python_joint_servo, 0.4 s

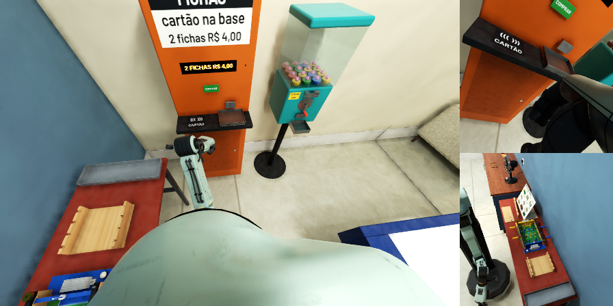R joints 3 13 124 -23 -106 26, 577 -85 183, 0 0 -100, 75 -66 0, 39, tips 20 27 149, 31 85 150, 8 85 150, -13 48 80. Torso joints 680. Base. Head -23 54. Camera 101 -28 831, 55 -23 -81, -38 -92 0
arm.servo_j([0.046, 0.235, 2.167, -0.402, -1.846, 0.449])
arm.gripper.move(0.039)
arm.move_thumb(0.020, 0.027, 0.149)
arm.move_index(0.031, 0.085, 0.150)
arm.move_middle(0.008, 0.085, 0.150)
arm.move_ring(-0.013, 0.048, 0.080)
torso.move(0.680)
base.move(0.000, 0.000, 0.000)
head.move(-0.394, 0.935)

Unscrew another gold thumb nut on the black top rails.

arm.servo_j([0.045, 0.234, 2.166, -0.402, -1.845, 0.450])
arm.gripper.move(0.040)
base.move(0.011, 0.000, 0.007)
